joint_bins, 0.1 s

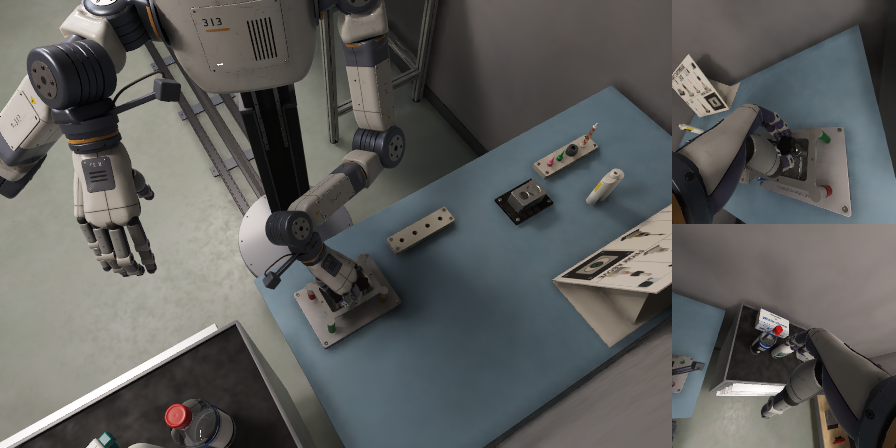R joints 86 32 -45 107 60 -115 53, 544 -154 551, 0 0 -100, 100 0 0, 96, tips 15 -12 123, 21 106 124, 4 106 125, -13 107 122, -28 104 102. L joints 26 7 -45 93 -15 -109 87, 527 103 120, 0 0 -100, -61 -79 0, 24, tips 15 -29 124, 24 -68 125, 6 -68 125, -10 -43 56, -22 -42 51. Torso joints 859. Base. Camera 907 81 1156, -47 4 -88, 15 99 -4

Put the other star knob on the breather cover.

128 128 128 128 128 128 128 255 128 128 128 128 128 128 128 128 128 128 128 128 128 128 128 128 128 128 128 128 128 128 26 128 128 128 128 128 128 128 128 128 128 128 128 128 128 128 128 128 128 128
